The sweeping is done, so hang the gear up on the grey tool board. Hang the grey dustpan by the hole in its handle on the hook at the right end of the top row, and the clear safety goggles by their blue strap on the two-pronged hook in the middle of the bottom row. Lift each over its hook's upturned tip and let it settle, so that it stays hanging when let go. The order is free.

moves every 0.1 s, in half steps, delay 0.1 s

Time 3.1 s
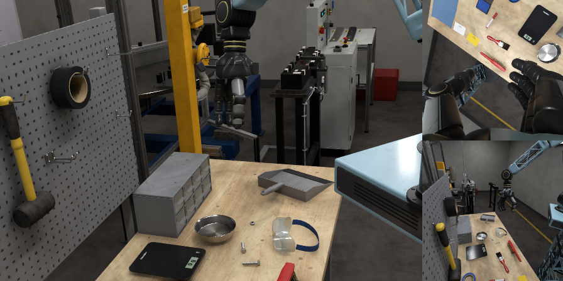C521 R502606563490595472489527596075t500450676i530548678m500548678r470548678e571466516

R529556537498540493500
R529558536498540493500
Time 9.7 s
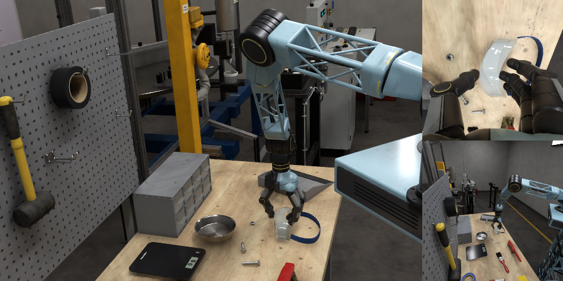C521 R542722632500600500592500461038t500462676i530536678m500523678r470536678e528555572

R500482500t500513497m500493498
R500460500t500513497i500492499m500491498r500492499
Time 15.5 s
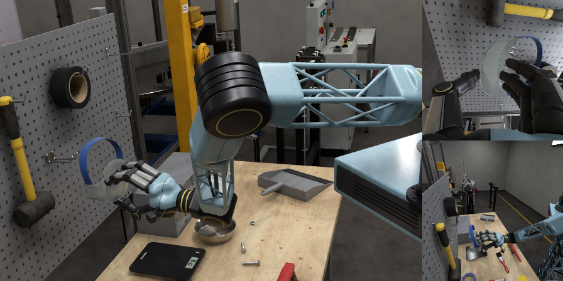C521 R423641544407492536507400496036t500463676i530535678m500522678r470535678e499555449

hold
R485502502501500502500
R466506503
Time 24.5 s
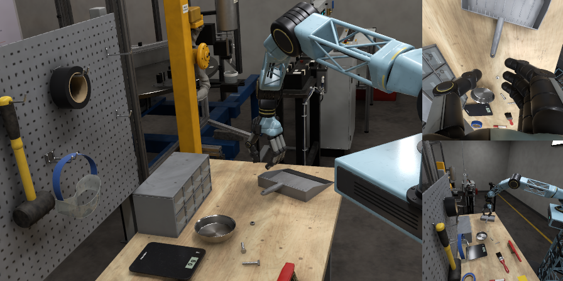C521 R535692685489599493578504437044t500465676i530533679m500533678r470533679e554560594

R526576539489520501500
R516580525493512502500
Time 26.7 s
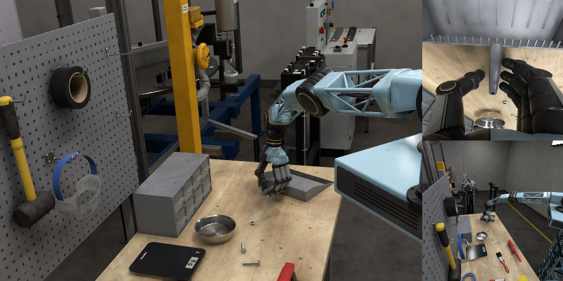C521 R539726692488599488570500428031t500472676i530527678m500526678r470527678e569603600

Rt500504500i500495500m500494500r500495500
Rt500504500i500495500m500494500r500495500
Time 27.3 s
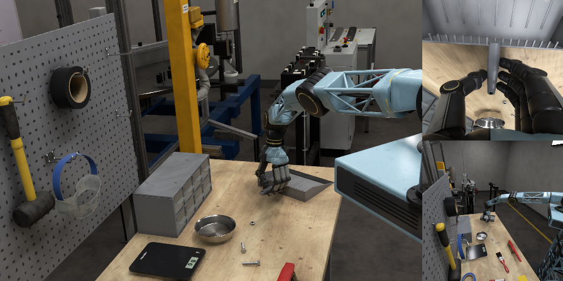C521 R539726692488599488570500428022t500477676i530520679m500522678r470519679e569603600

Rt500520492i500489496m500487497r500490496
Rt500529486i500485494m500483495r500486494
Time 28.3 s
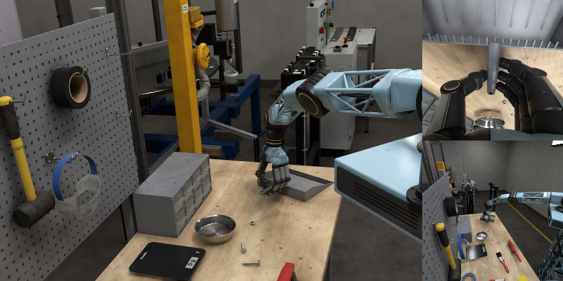C521 R539726691487598487570500428016t500479675i530518678m500518677r470518678e570603600

R513502470482514520500
R515502469481516524500
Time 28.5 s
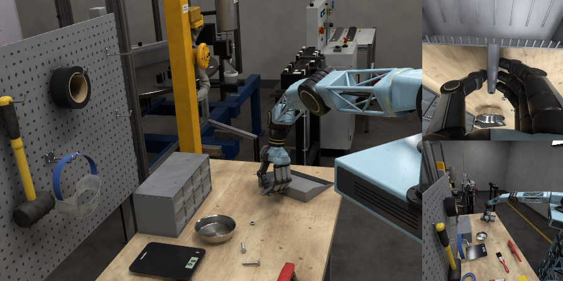C521 R540726689480596482567500425016t500479675i530517677m500518677r470519678e573602602

R510500472480516525500i500487496r500484493
R510500474480516527500
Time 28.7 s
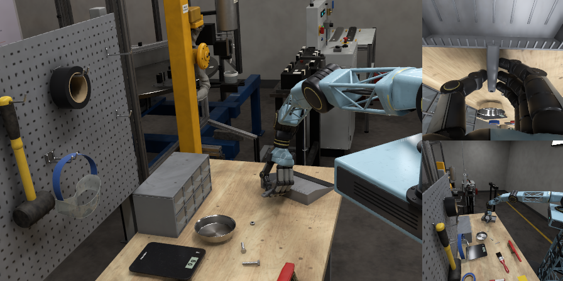C521 R541726685472593478562500422016t500479675i530517677m500518678r470519678e577601604

R507502475480518527500
R507502477481518528500
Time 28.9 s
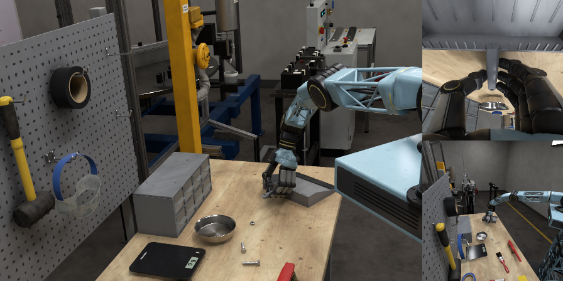C521 R541726683465590474559500419016t500479675i530517677m500518678r470519678e579601604

R507502477483518528500
R507502477483516528500
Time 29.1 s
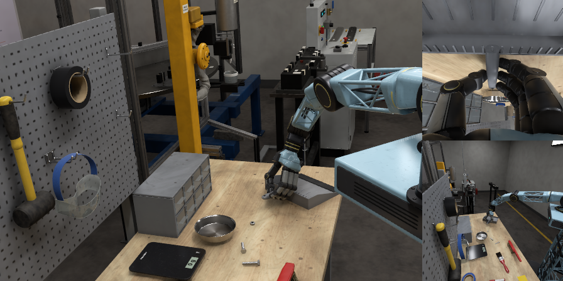C521 R542726680453583471553501415015t500479675i530516677m500518678r470519678e586603606

R506498481484516527500t500527487i500490497m500484494r500482493
R505478483488514519500
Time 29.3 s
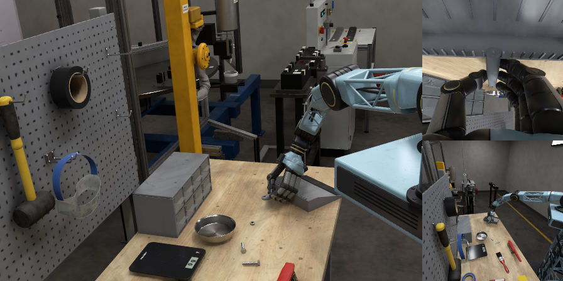C521 R542726678444577470548501412015t500480675i530514677m500519678r470519678e591604607

R502448486492512512500e507430512
R500412492496512507500i500493497m500482493r500486495e487394515
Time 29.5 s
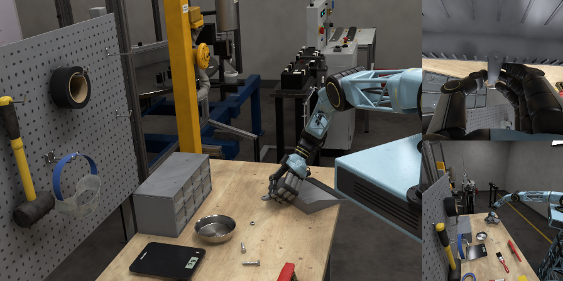C521 R542723677437572470544500410015t500480675i530514677m500519678r470517677e592598608

R501392496496510505500
R500378500498512508500i500490495r500487495
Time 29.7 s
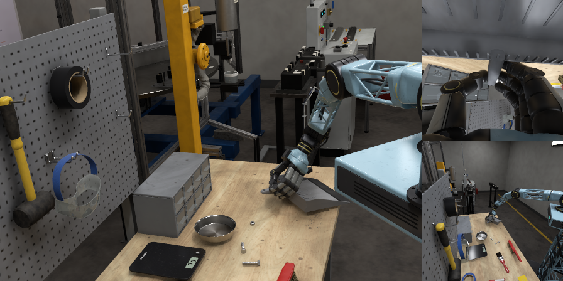C521 R542717676435570471541500409015t500481675i530515678m500519678r470516677e592592609

R499378498495512509500
R491382489495512509500
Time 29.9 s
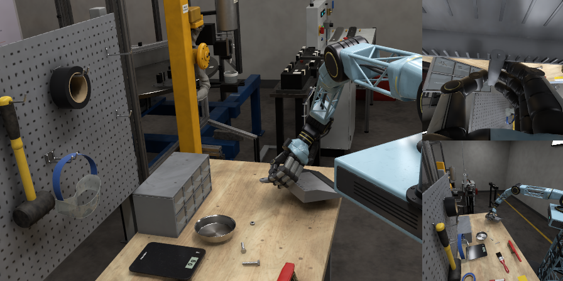C521 R542701676430567474535501406015t500481675i530515678m500519678r470517677e593572609

R478386481495508509500
R464390473495506511500e492400483
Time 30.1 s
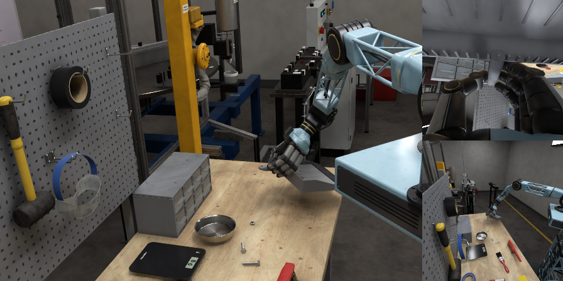C521 R541693675427565476532501405015t500481675i530515677m500519678r470517677e593567609

R457396469495506511500e487408480
R450400463497506512500t500525488i500491496m500481492
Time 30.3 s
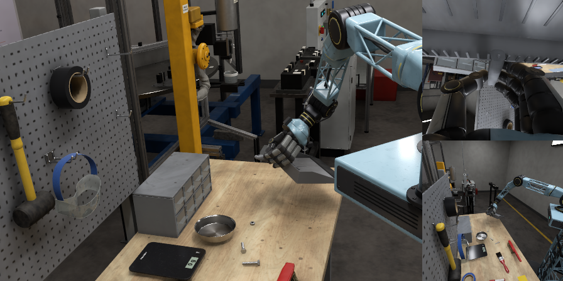C521 R537678672423560477529500404015t500481675i530515677m500519678r470517677e592551606

R447402460497506510500
R445402459497506510500
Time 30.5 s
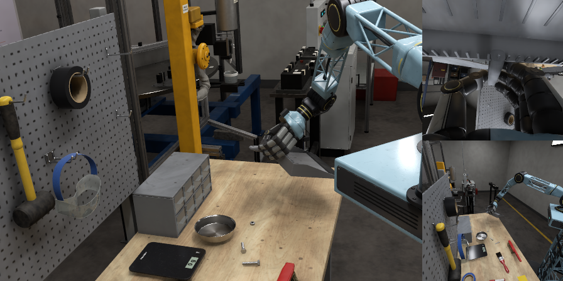C521 R533671669421557479526501404015t500481675i530515677m500519678r470517677e592546605

R445404459497508510500
R443406459497508512500
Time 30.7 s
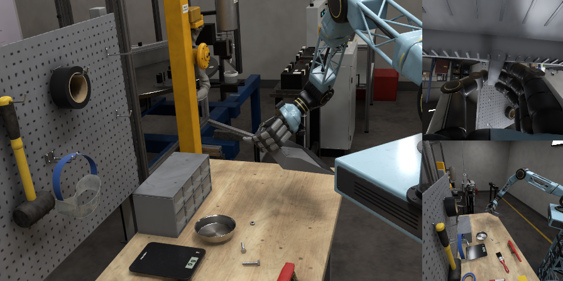C521 R527661665418554480524501403015t500481675i530515677m500519678r470516677e592537602

R444408457497510512500e490422462
R444410457497510510500
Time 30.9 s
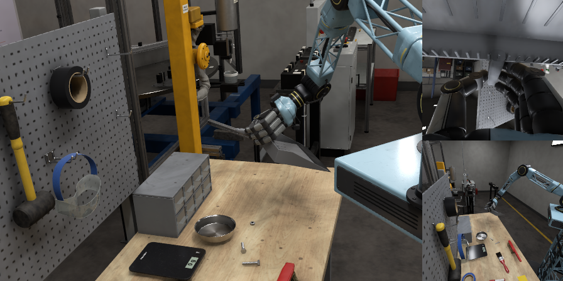C521 R521651660415550483520501402015t500481675i530515677m500519678r470516677e592528598

R441410454497512510500
R437410451497514512500
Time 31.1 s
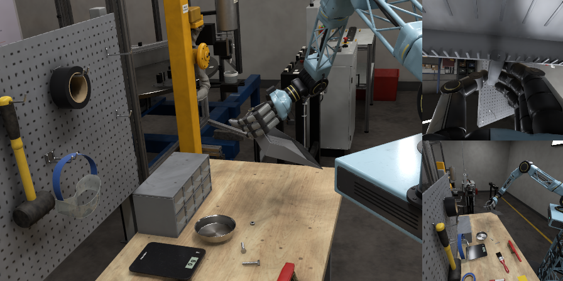C521 R515642656412546486516501401015t500481675i530515677m500519678r470516677e591520594

R439412451499514512500
R437416451499516510500m500480491r500488496
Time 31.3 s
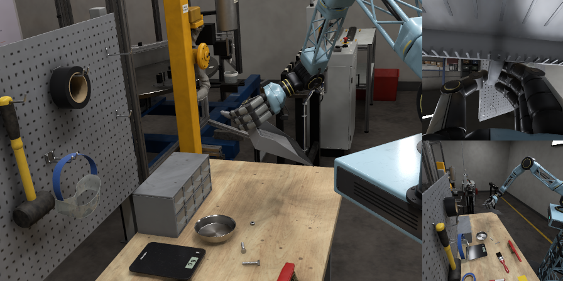C521 R508633651410542490511500401015t500481675i530515677m500519678r470516677e591512590

R433418449499516510500e483432443
R429422444499518512500e472436440
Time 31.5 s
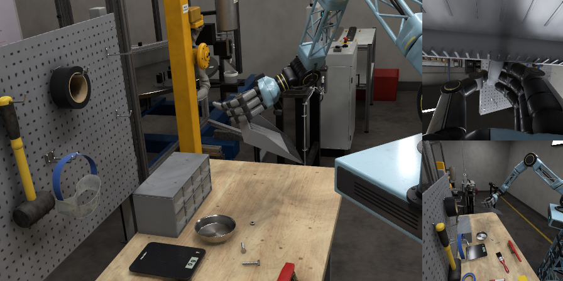C521 R500622645407537497503500400015t500481675i530515677m500519678r470517677e590502582

R429424444500520513500e474440438
R427430443500524513500e480444440
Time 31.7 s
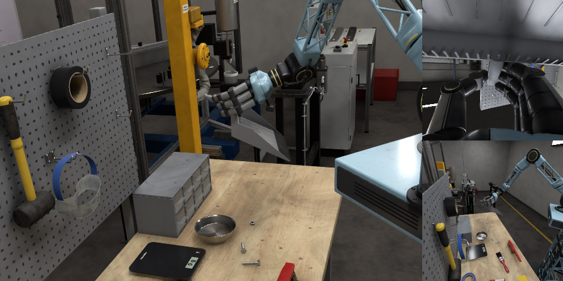C521 R494615641406533501499500400015t500481675i530515677m500519678r470517677e588499578

R426432441502524513500e479450442
R420442439502526513500e471458444
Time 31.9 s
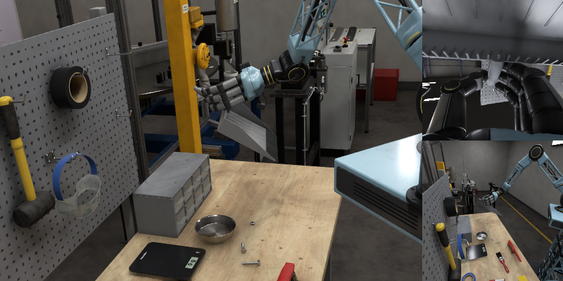C521 R486608636405529509490500400015t500481675i530515677m500519678r470517677e586493572

R416448438502526513500e462466445
R411452447503526511500
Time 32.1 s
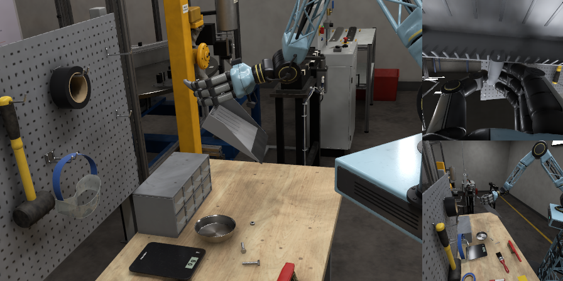C521 R476600628405522520479500402015t500481675i530515677m500519678r470517677e581487564

R407450461504524509500
R411448484502516507500
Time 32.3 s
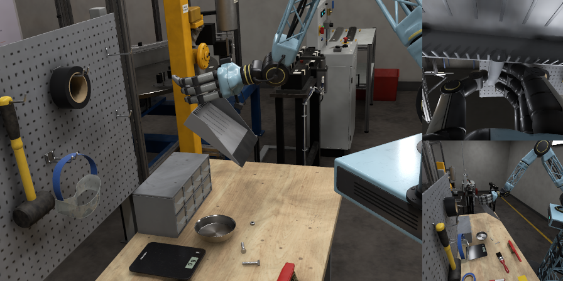C521 R467595623406518529471500404015t500481675i530515677m500519678r470517677e576485559

R421448506
R441456516500502500500
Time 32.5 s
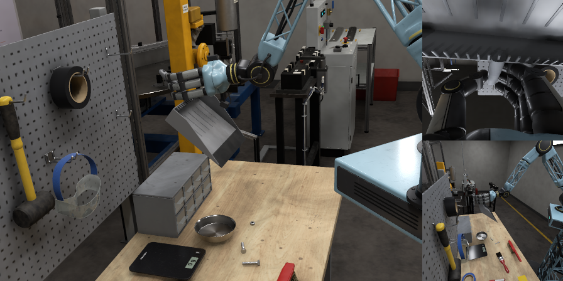C521 R458590622407515534466500406015t500481675i530515677m500520678r470517677e573484557

R462468516m500479490
R481482507
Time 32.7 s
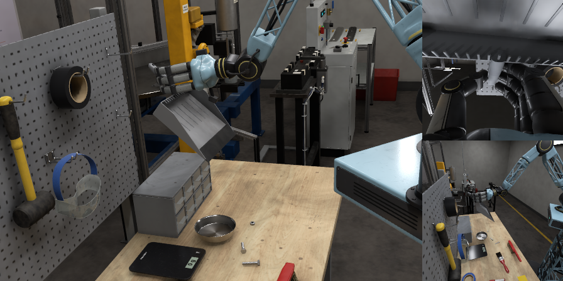C521 R452586624407515534466500406015t500481675i530515677m500520678r470517677e572484556

R493492504
hold
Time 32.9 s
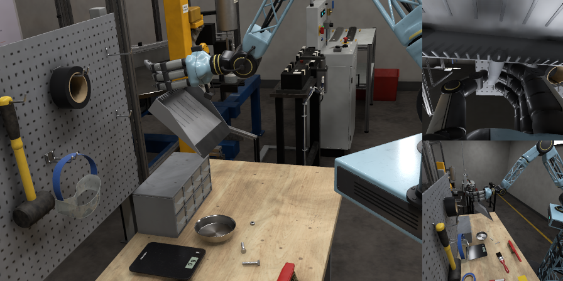C521 R450584624407515534466500406015t500481675i530515677m500520678r470517677e572484556

hold
hold
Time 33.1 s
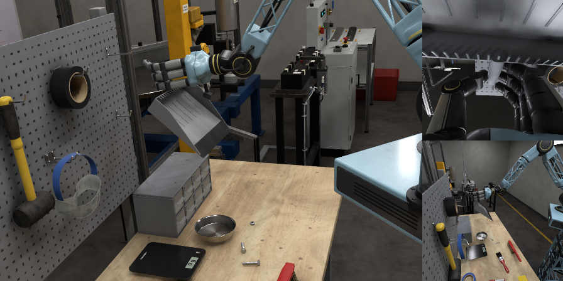C521 R450584625407515534466500406015t500481675i530515677m500520678r470517677e572484556

hold
R501482498499500496500
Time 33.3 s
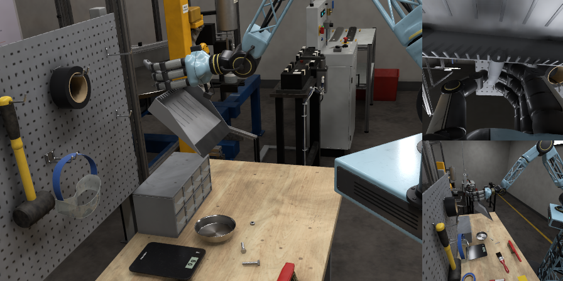C521 R450584625407515534466500406015t500481675i530515677m500520678r470517677e572484556

R499462498498498491500
R497444495500496487500
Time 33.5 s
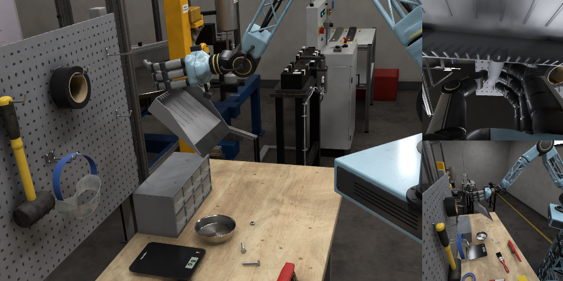C521 R450584625407516534466500406015t500481675i530515677m500520678r470517677e573483555

R498438493498496487500
R488438499498496487500
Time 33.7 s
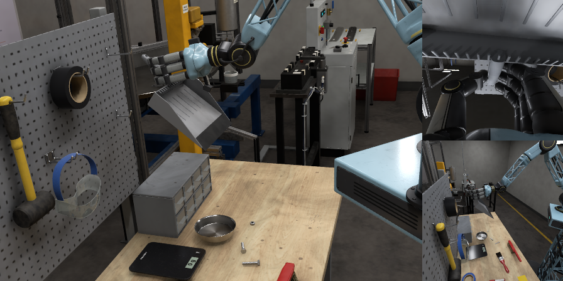C521 R450578624407519533467501406015t500481675i530515677m500520678r470517677e575480552

R480446503498496487500
R474464509497498489500
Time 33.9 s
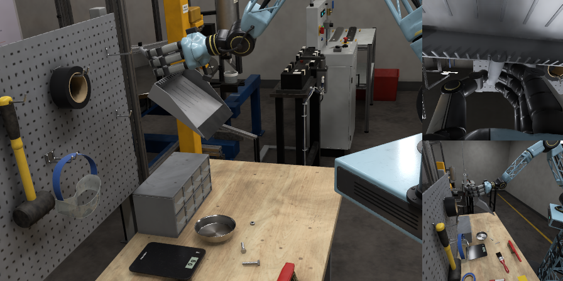C521 R448571624408524531469502405015t500481675i530515677m500520678r470517677e579476548

R472480511
R476498510499500496500t500524489i500492497m500478490e484508504
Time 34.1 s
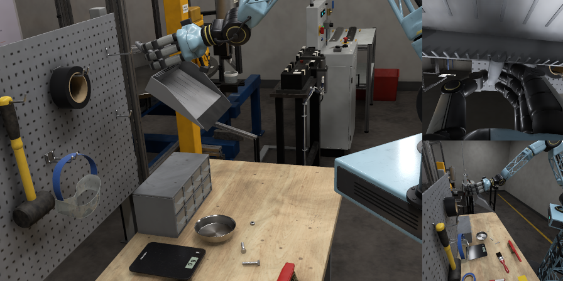C521 R446567625409527530469502405015t500481675i530515677m500520678r470517677e579476548

R484508506
R489510503499500498500
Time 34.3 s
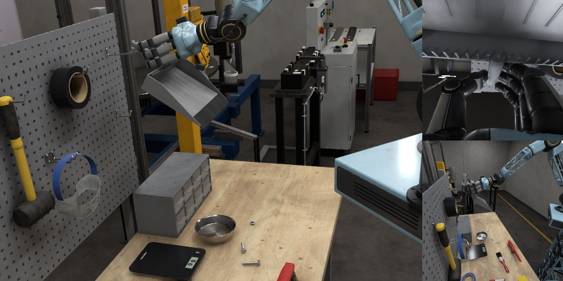C521 R443568626409528530469502405015t500481675i530515677m500520678r470517677e577477548

R491512502
R491516504499500502500
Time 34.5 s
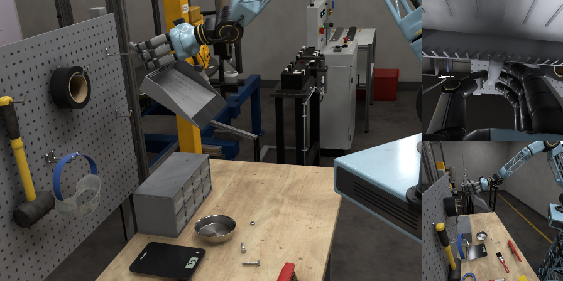C521 R442569626409529530469502405015t500481675i530515677m500520678r470517677e576477548

R491520504502500507500
R489520503505500512500
